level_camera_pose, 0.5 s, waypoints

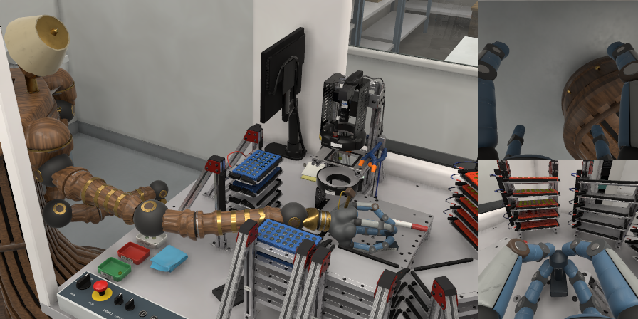R 427 981 1303, 98 17 -2, -14 69 -71, 25, tips 0 -21 179, 22 0 178, 0 23 179, -23 0 179. L -343 1526 1940, 0 100 0, 23 0 -97, 195, tips 0 110 179, 110 0 179, 0 -110 179, -110 0 179. Camera 1950, 0 49 87, 100 1 0
R607745576598517498486569429025t500500500i500500500m500500500r500500500 L414882735500600500523500403195t500500500i500500500m500500500r500500500

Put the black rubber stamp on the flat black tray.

R574743598586543526491564424010t500514492i481500490m499480489r520500489
